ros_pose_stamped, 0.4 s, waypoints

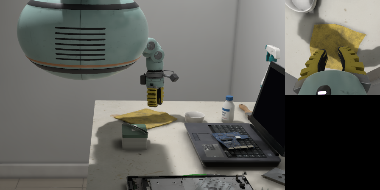R 475 -249 70, -9 -5 -100, -88 47 5, 30. Camera -1210 -63 580, 96 -8 -27, -7 -100 3
pose: {position: {x: 0.4749, y: -0.2489, z: 0.0697}, orientation: {x: 0.513, y: -0.857, z: -0.002, w: 0.050}}
gripper: {position: 0.0295}

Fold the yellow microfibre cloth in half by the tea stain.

pose: {position: {x: 0.5400, y: -0.2765, z: 0.0697}, orientation: {x: 0.391, y: -0.921, z: 0.001, w: 0.004}}
gripper: {position: 0.0280}
